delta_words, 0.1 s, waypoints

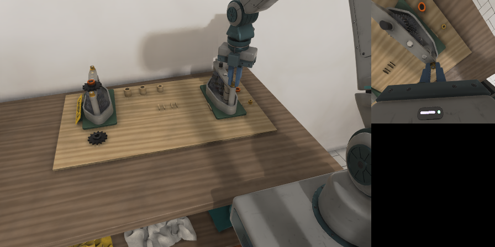R 157 467 771, 0 100 0, 90 0 -44, 12. Base. Camera 613, 0 64 77, 100 1 0

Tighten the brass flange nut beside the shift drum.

R right 0 cw 11 close 11 B500500500
